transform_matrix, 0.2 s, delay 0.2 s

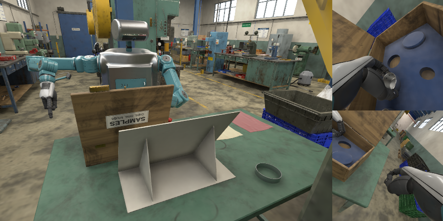R 418 -386 159, 0 0 -100, 100 -2 0, 0, tips 33 78 95, 29 110 121, 6 40 64. L 559 -12 45, 0 0 -100, -65 76 0, 44, tips 15 -15 125, 21 -75 126, 4 -73 126. Base. Camera 1305 -43 502, -90 22 -38, 23 97 2
right matrix: 0.016 1.000 0.003 0.418 1.000 -0.016 0.000 -0.386 0.000 0.003 -1.000 0.159; gripper: 0.000; thumb: 0.033 0.078 0.095; index: 0.029 0.110 0.121; middle: 0.006 0.040 0.064
left matrix: -0.763 -0.647 0.000 0.559 -0.647 0.763 -0.002 -0.012 0.002 -0.001 -1.000 0.045; gripper: 0.044; thumb: 0.015 -0.015 0.125; index: 0.021 -0.075 0.126; middle: 0.004 -0.073 0.126
base: 0.000 0.000 0.000

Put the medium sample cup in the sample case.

right index: 0.029 0.111 0.121; middle: 0.005 0.041 0.064
left matrix: -0.763 -0.647 -0.001 0.558 -0.647 0.763 -0.002 -0.012 0.002 -0.001 -1.000 0.045; gripper: 0.052; thumb: 0.015 -0.010 0.125; index: 0.021 -0.081 0.126; middle: 0.004 -0.080 0.126
